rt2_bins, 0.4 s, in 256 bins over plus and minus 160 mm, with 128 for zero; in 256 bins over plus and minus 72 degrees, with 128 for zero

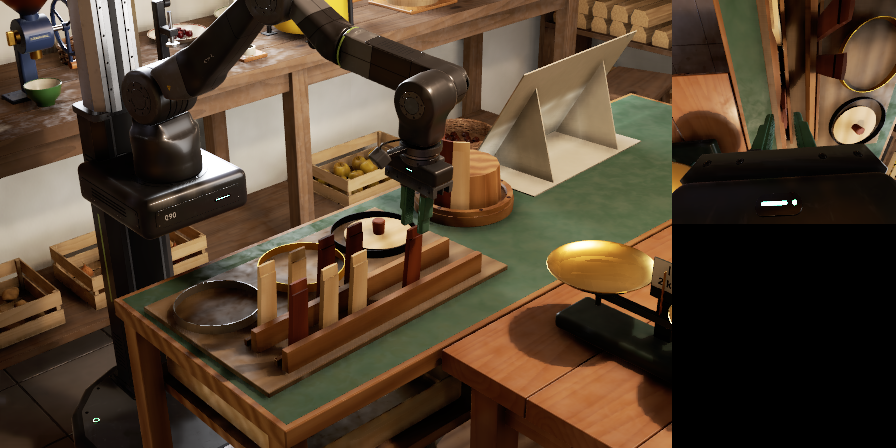R 740 79 172, -9 0 -100, -100 -4 9, 27. Base. Camera 1838 -975 936, -70 56 -45, 64 77 -4

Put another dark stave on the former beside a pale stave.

0 124 128 85 128 128 128 192 128 128 128
